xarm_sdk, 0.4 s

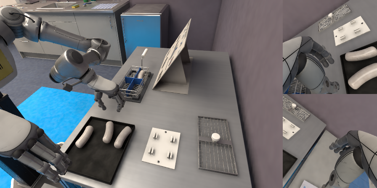R 585 -221 258, 0 0 -100, 100 0 0, 104, tips 9 -10 133, 25 112 135, 7 113 135, -11 113 131. L 576 98 107, -1 0 -100, -97 -26 1, 45, tips 14 -20 134, 25 -81 135, 7 -81 136, -11 -44 71. Base. Camera 873 -338 583, -27 73 -63, 95 29 -7
right.set_servo_cartesian([584.7, -221.2, 258.0, -179.9, 0.0, 90.0])
right.set_gripper_position(850)
right.move_thumb(8.8, -10.0, 133.1)
right.move_index(24.9, 112.2, 134.9)
right.move_middle(6.5, 112.7, 135.4)
right.move_ring(-11.4, 113.1, 131.4)
left.set_servo_cartesian([576.3, 98.0, 107.3, 179.7, 0.2, -75.0])
left.set_gripper_position(366)
left.move_thumb(13.6, -20.3, 134.1)
left.move_index(25.4, -80.9, 135.4)
left.move_middle(7.0, -81.5, 135.5)
left.move_ring(-10.8, -43.7, 71.3)
base.move(0.0, 0.0, 0.0)

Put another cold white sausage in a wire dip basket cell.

right.set_servo_cartesian([584.6, -221.1, 257.8, -179.9, 0.0, 90.0])
left.set_servo_cartesian([576.4, 49.2, 89.3, 179.9, -0.1, -73.1])
left.move_thumb(13.3, -20.4, 134.0)
left.move_index(25.1, -81.4, 135.4)
left.move_middle(7.1, -81.8, 135.6)
left.move_ring(-10.8, -43.3, 70.6)
base.move(0.0, 0.1, 0.0)
